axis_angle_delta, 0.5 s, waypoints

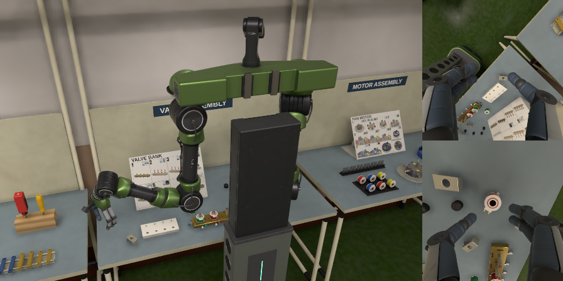R 369 -322 917, -1 -1 -100, -98 -17 1, 56, tips 0 -37 145, 12 36 146, -12 36 147. L 121 582 1133, 1 0 -100, 82 57 0, 54, tips 0 36 145, 12 -36 146, -12 -35 147. Base. Camera -1059 483 2111, 84 -26 -48, -30 -95 0

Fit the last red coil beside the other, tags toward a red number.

right position: 0.0 0.0 -7.2; rotation: 0.13 -0.11 -0.99 4.0; gripper: 5.7; thumb: 0.0 0.0 0.0; index: 0.0 0.0 0.0; middle: 0.0 0.1 0.0
left position: 0.0 0.0 0.0; rotation: 0.87 0.50 0.02 0.1; gripper: 5.4; thumb: 0.0 0.0 0.0; middle: 0.0 0.0 0.0
base: 0.0 0.0 0.0
